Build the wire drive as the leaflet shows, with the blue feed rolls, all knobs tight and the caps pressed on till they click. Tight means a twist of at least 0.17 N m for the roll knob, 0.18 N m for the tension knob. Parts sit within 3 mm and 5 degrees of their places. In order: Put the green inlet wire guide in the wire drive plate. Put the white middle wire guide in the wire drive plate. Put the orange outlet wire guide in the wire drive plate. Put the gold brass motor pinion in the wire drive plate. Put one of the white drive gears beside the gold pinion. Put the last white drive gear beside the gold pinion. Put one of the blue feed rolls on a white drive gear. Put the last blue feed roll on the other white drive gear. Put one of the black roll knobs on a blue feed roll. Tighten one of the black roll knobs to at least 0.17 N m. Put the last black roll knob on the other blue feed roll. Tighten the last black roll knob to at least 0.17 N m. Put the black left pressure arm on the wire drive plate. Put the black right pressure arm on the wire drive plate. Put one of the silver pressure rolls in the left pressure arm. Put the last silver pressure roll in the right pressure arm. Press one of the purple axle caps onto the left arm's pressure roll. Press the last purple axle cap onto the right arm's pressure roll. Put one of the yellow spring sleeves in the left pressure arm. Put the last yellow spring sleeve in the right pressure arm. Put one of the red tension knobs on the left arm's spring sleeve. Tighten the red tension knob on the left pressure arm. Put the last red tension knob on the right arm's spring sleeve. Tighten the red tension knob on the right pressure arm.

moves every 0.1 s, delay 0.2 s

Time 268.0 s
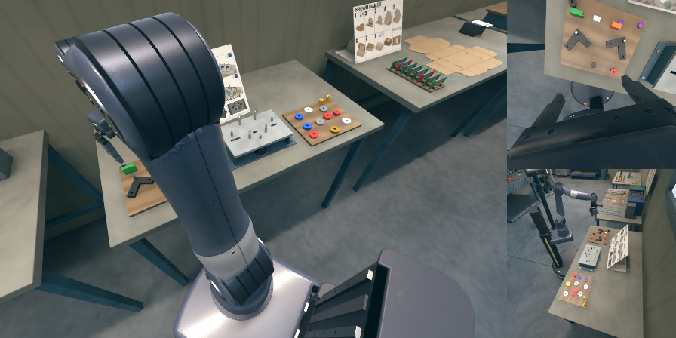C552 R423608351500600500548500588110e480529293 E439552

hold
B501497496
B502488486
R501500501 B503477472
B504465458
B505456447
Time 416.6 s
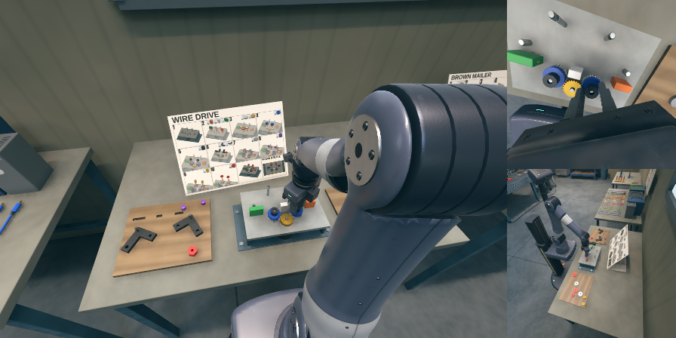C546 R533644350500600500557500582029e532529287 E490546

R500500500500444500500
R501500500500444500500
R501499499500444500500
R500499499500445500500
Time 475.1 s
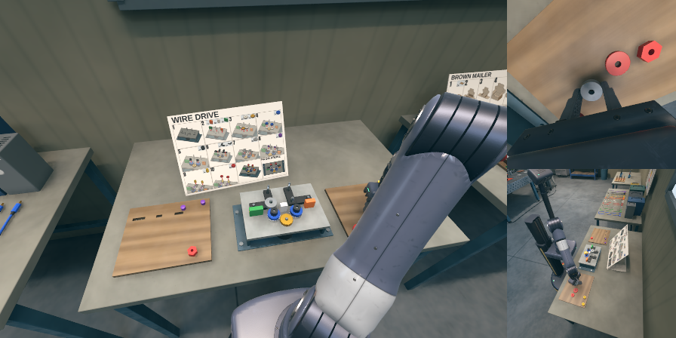C546 R602661359499600500599501490038e564544311 E490546

R456467500
R448472501
R444477501
R441481501
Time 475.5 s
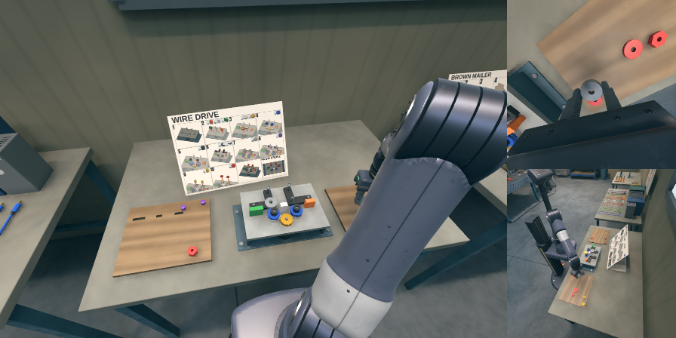C546 R585647360500600500599500490038e551536303 E490546

R440484501
R439486500
R441486500500499500500
R445487500
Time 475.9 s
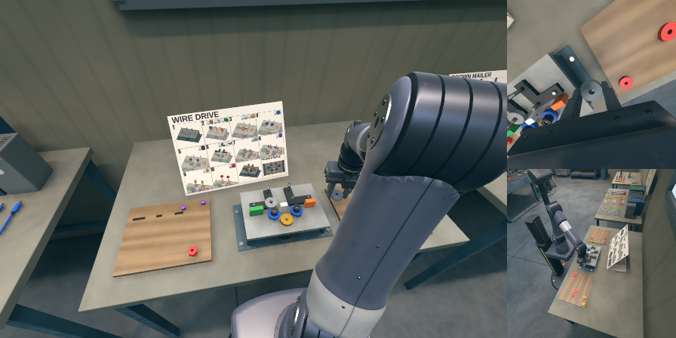C546 R559640360500600500599500490038e539531295 E490546

R449489500
R456496500
R465503500
R479510500
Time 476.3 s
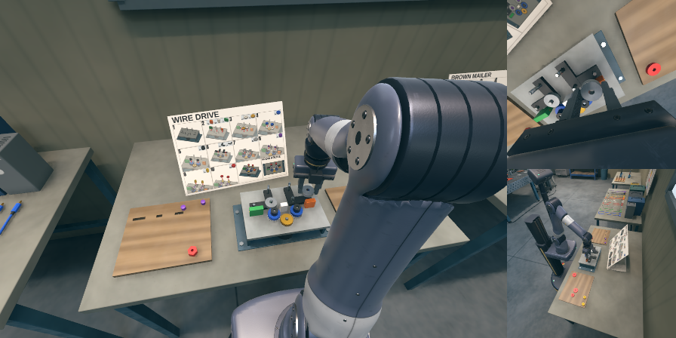C546 R537635360501600500600499491038e533530290 E490546

R491513500
R497511500
R499507500
hold
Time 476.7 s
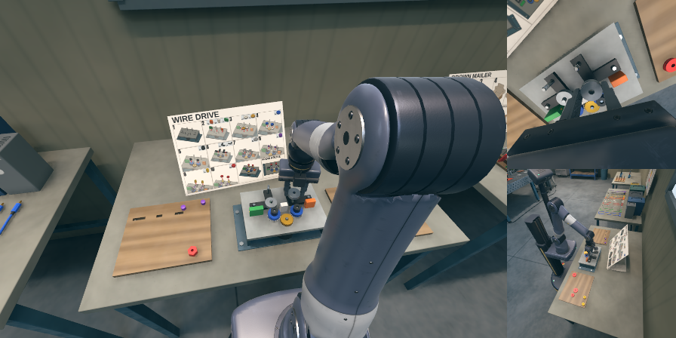C546 R531640360500600500600500491038e532530293 E490546

hold
hold
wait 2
R502499499
hold
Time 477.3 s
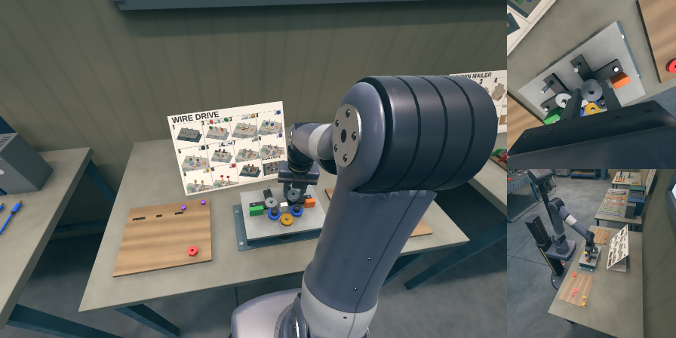C546 R531641360500600500600500491038e532530294 E490546

hold
R500500500
hold
hold
R500502499
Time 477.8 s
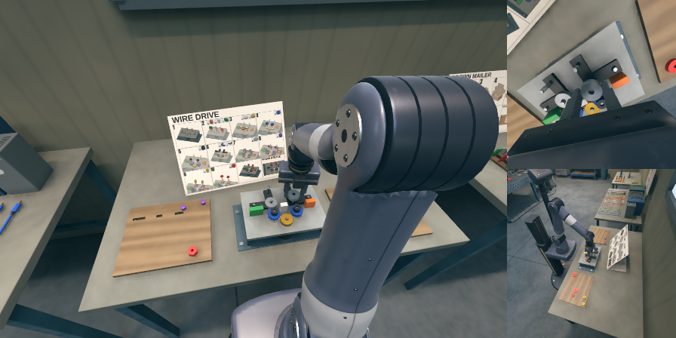C546 R532641360500600500600500491038e532530294 E490546

R501504499
R501505500
R500504500
R500502500
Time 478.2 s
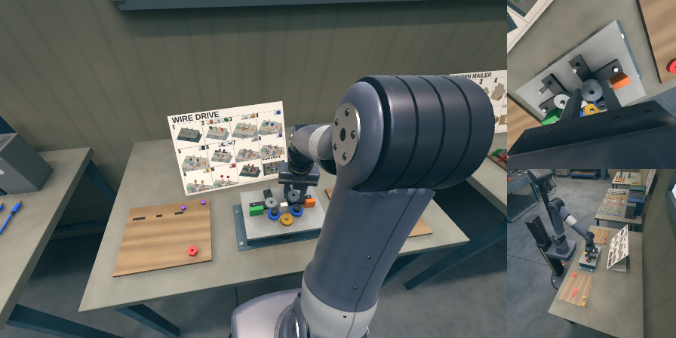C546 R532643360500600500600500491038e532531295 E490546

hold
hold
R500505500
R500511500
R500511500
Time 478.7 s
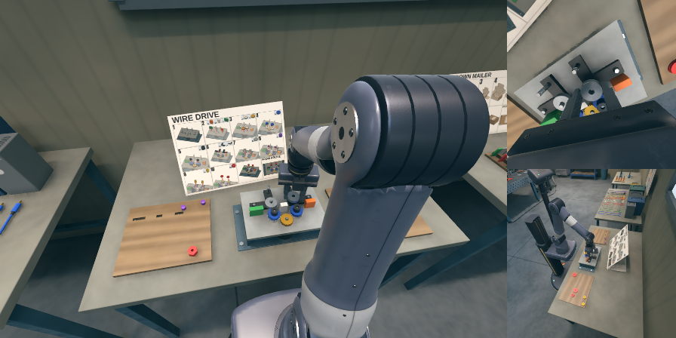C546 R532643360500600500600500491038e532531296 E490546

R500508500
hold
hold
R500501500500500500514
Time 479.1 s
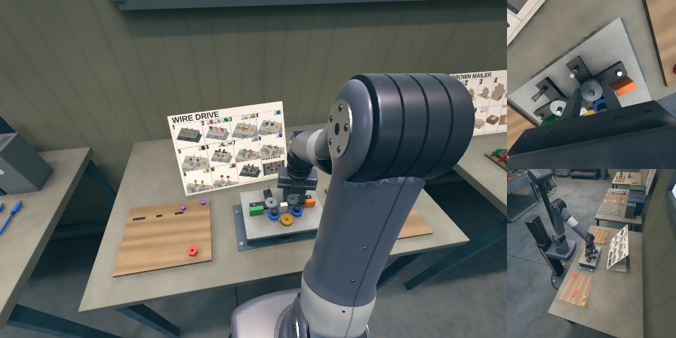C546 R532648360500600500600500491039e532532298 E490546

R500501500500500500508
hold
R501500499
R501500499
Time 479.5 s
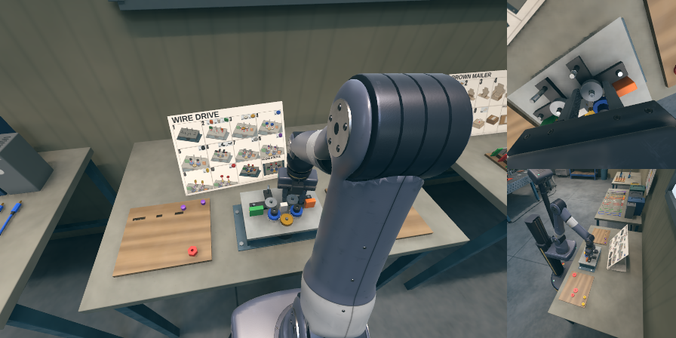C546 R531648361500600500600500491046e532532299 E490546

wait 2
R500494500
R499488500
R493479500
R485474501
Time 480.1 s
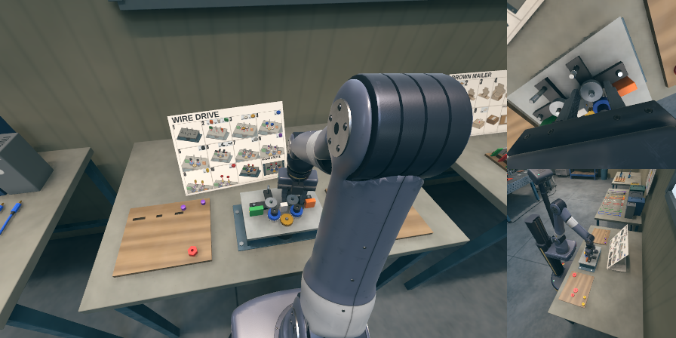C546 R532646360500600500600500491046e532531297 E490546

R471478503
R457486505500500501484
R446495506
R441503507500501500500
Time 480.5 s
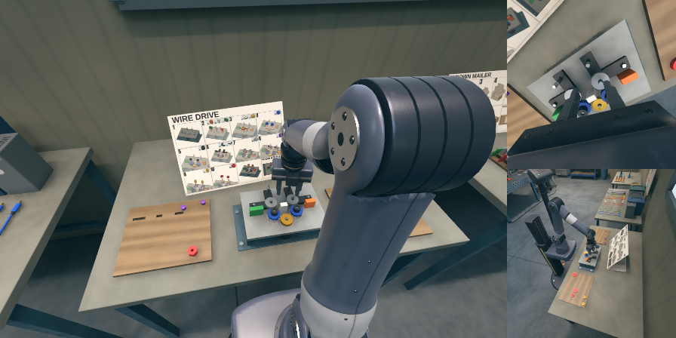C546 R522637362500600500600500491045e529530293 E490546

R440509508
R441513509
R442514509
R442513509500501501500
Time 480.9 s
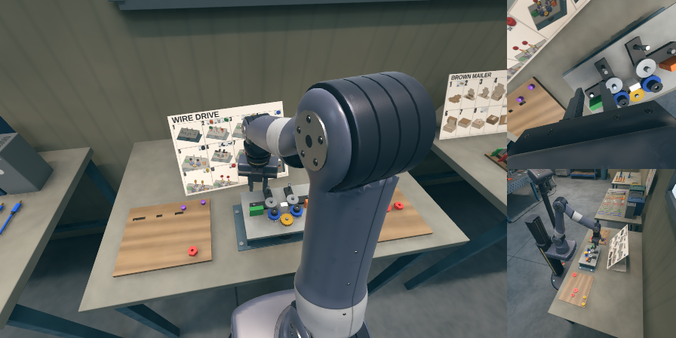C546 R497639365501600500599499490030e520534301 E490546

R443512508
R444512507
R449513506
R457515506
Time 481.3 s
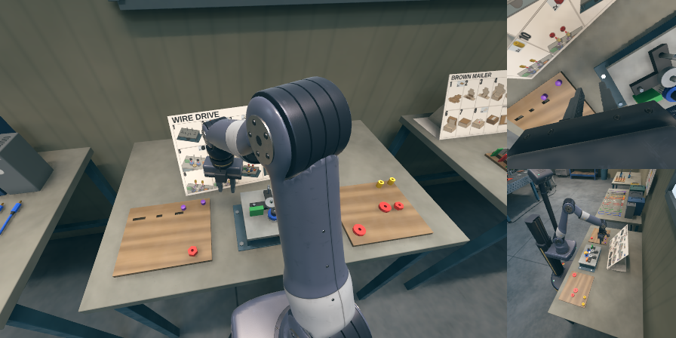C546 R471645369501600500599499489030e507540310 E490546

R470518504
R481519503
R491515501
R498510500
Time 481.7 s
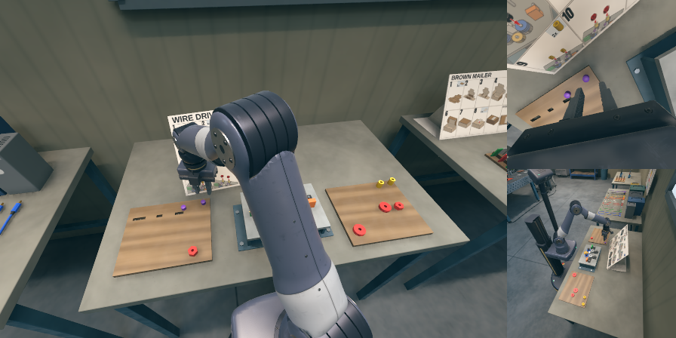C546 R455652371501600500599499489030e497547315 E490546

hold
hold
R501499500
hold
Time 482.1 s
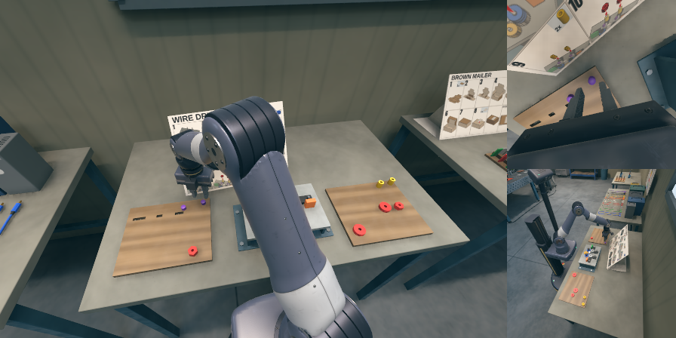C546 R453655371500600500599500489030e496549316 E490546

R501500500
R502503500
R503507500500501500500
R502513500
R502517500
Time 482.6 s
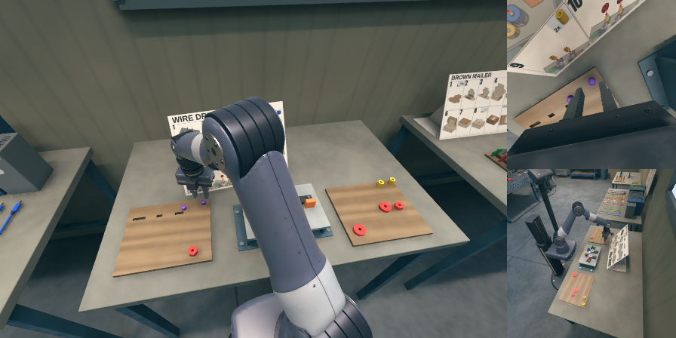C546 R454657371500600500599500488030e496549317 E490546

R502516500
R501512500
R501508500
R502505500
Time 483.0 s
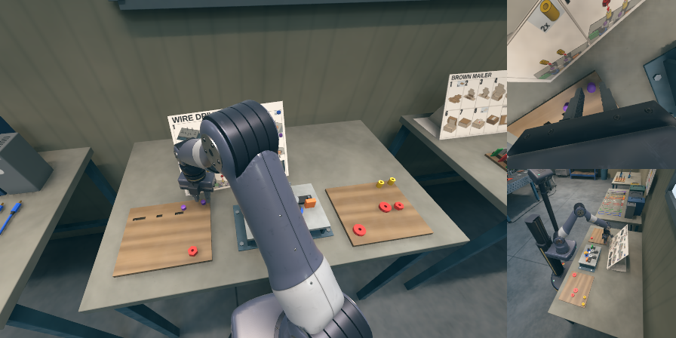C546 R454664372500600500599500488030e494552319 E490546

hold
hold
R501499499500500500469
hold
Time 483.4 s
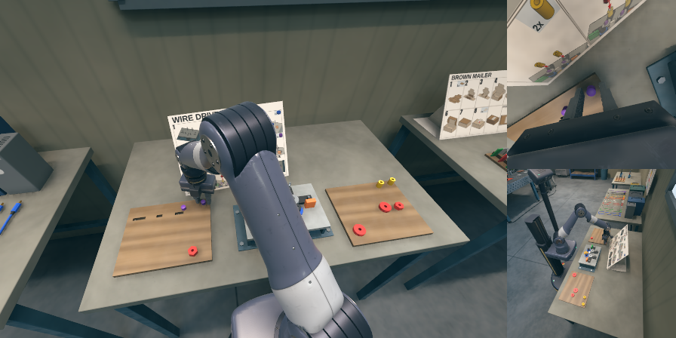C546 R454665372500600500599500488030e494553320 E490546

hold
hold
hold
hold
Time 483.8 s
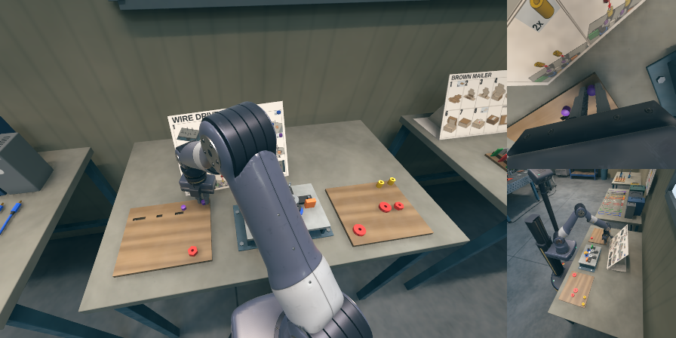C546 R454665372500600500599500488016e494553320 E490546

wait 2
R501493499
R504487498
R513480496
R525475494
R540473491
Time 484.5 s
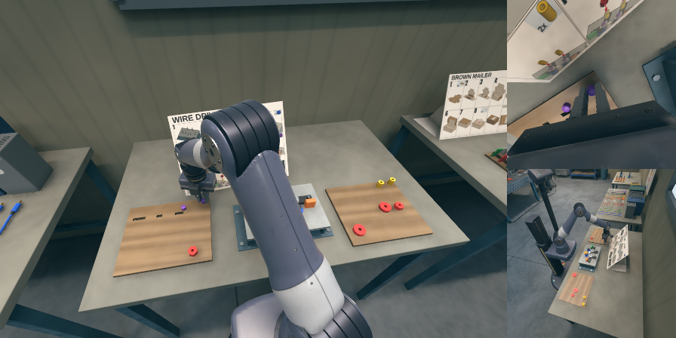C546 R456661371500600500599500488016e496550318 E490546

R551474488500499500500
R555474488
R557474488
R557475487500499500500
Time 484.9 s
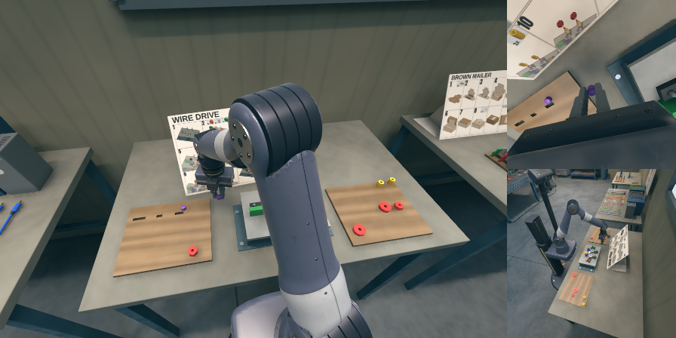C546 R476649367500600500599500489016e510539309 E490546

R555476487
R552478488500499499500
R547482489
R540489490
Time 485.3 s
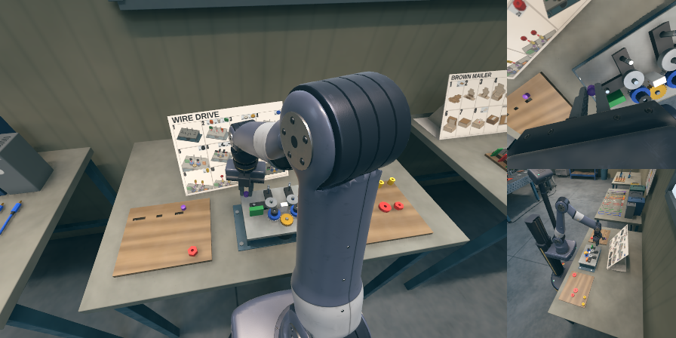C546 R499639361499600500599501490016e523532296 E490546

R532497493
R521505496
R511510497
R504509499
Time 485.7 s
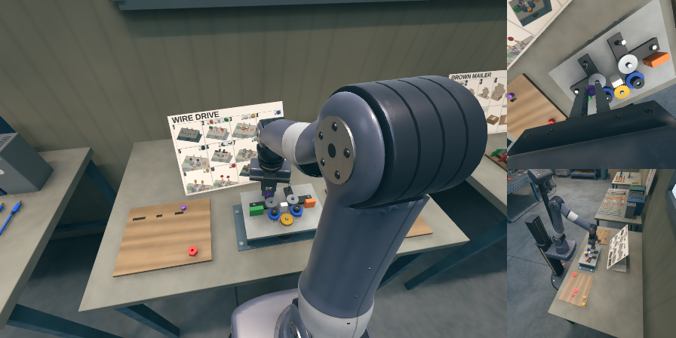C546 R513637358500600500600500490016e528530291 E490546

R502506499
hold
hold
hold
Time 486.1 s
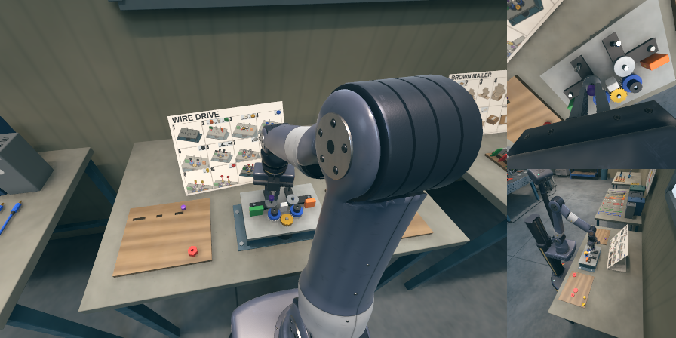C546 R514640358500600500600500490016e528530292 E490546

R500501500
R500503500
R500505499
R500505499
R500504500
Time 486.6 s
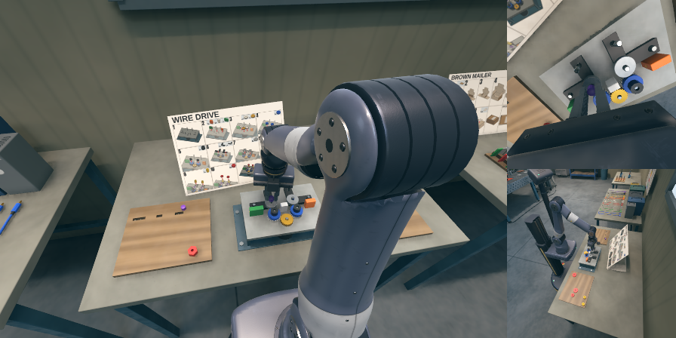C546 R514642358500600500600500490016e527530293 E490546

R500504500
hold
hold
R500500500
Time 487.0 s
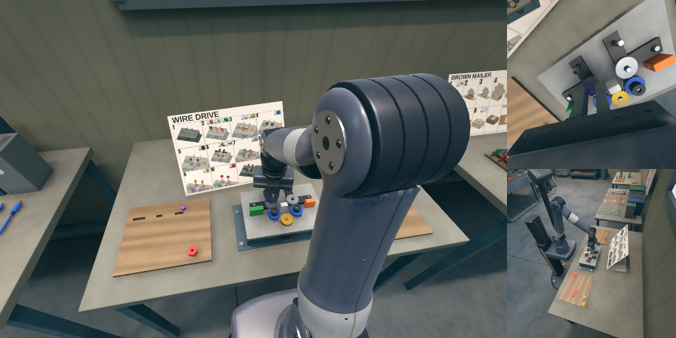C546 R514643358500600500600500490016e527531294 E490546

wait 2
R500502500
R500505500
R500506500
R500508500
hold
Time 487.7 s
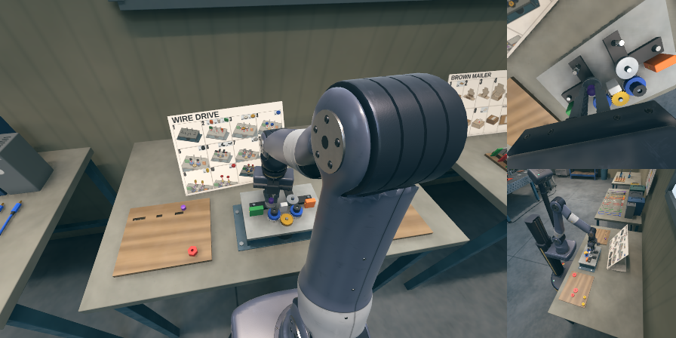C546 R514644358500600500600500490016e527531294 E490546

hold
R500504500
R500502500
R500499500
R500497500
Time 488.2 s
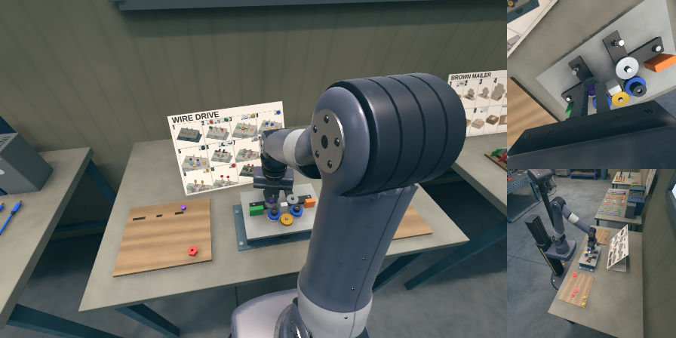C546 R514644358500600500600500490016e527531294 E490546

R500496500
R500496500
hold
hold
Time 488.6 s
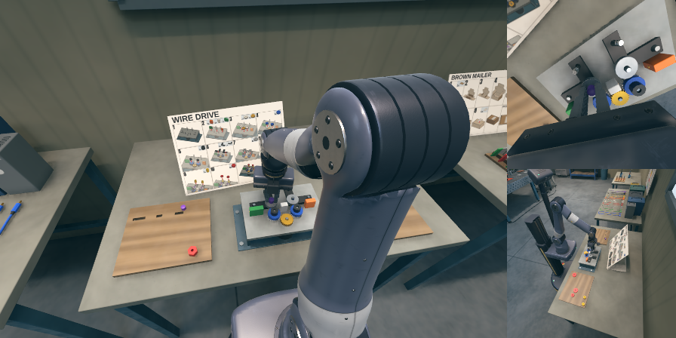C546 R514643358500600500600500490016e527531294 E490546

hold
R500500500
R500501500
R500502500
R500502500500500501515
R500501500500500501508
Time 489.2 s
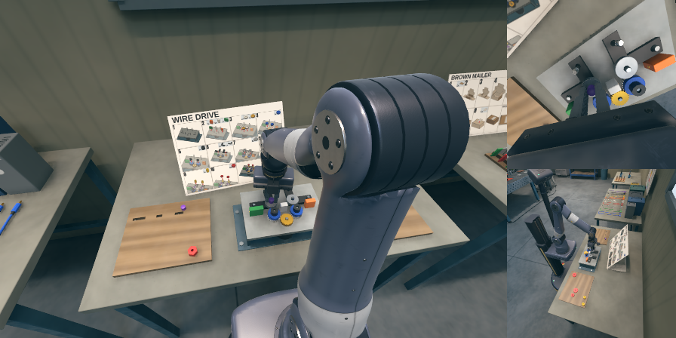C546 R514643358500600500600500490016e527531294 E490546

hold
hold
hold
hold
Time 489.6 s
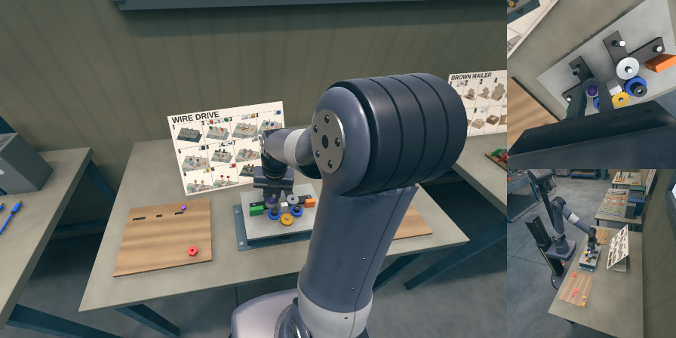C546 R514644358499600500600501490024e527531294 E490546

R500495499
R498489499
R492483501
R484482502
R470487503
R456495504500500500507
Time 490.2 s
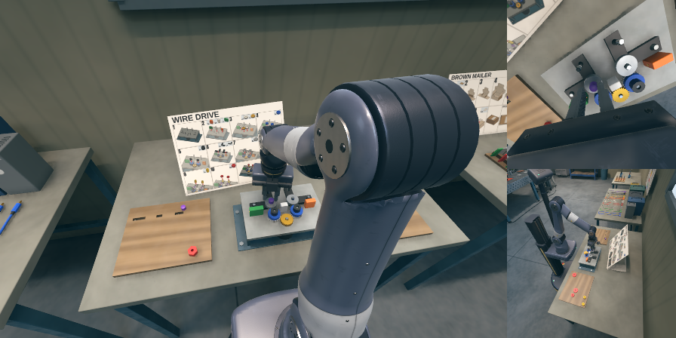C546 R511638358500600500600501490024e527530291 E490546

R447503505
R444508505
R442510505
R442511506
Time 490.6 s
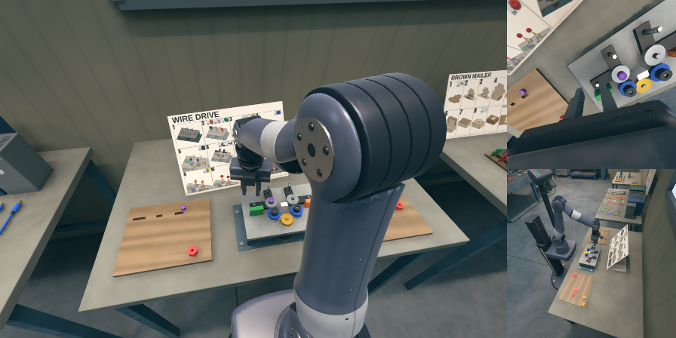C546 R492637360500600500600500490031e519532297 E490546

R443511507
R443511508
R444512507
R446512505
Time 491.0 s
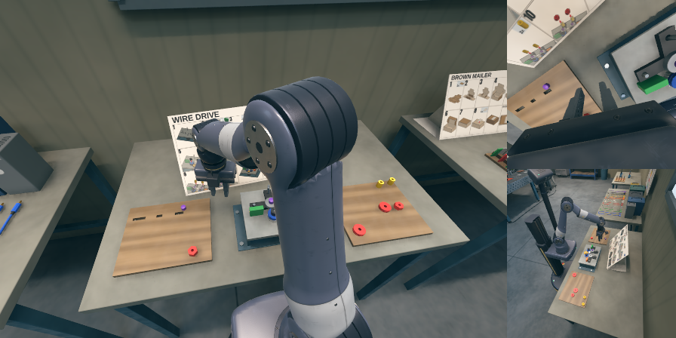C546 R466642363500600500600500490031e506539306 E490546

R451513504
R460514503
R472516502
R482517502
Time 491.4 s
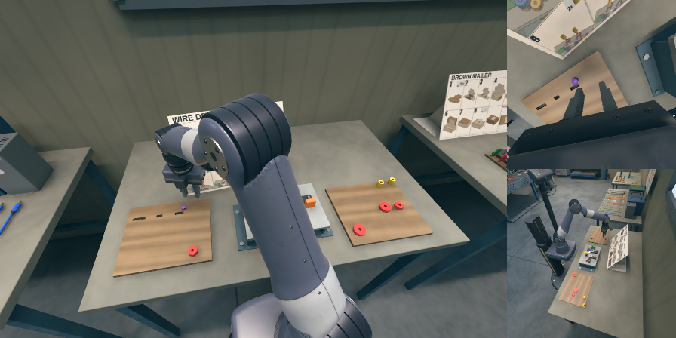C546 R444648365500600500600500490031e493548312 E490546

R492514501
R498510500
hold
R501501499
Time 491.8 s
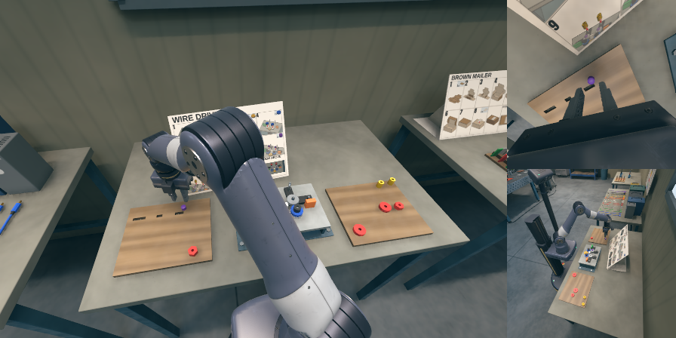C546 R437654366500600500600500490031e488552314 E490546

hold
hold
R501503500
R501508499
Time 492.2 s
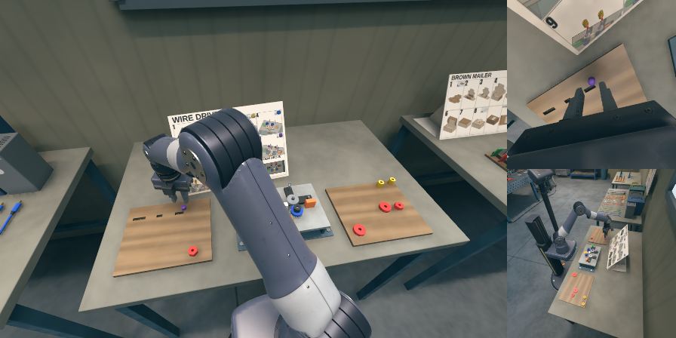C546 R437655366500600500600500490031e488552314 E490546

R501514499
R501517499
R501516500
R502513500
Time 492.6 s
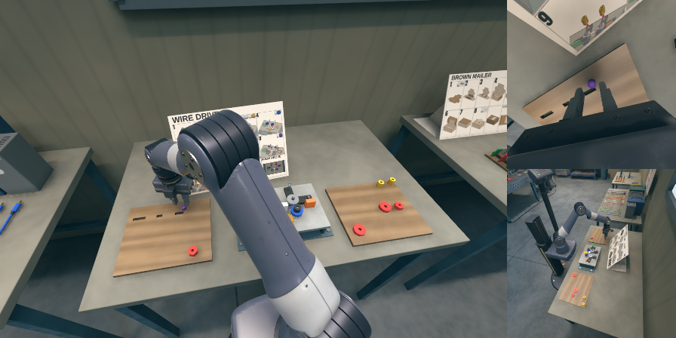C546 R437661366500600500600500490031e487554316 E490546

R501508500
R501504499
R501501499
hold
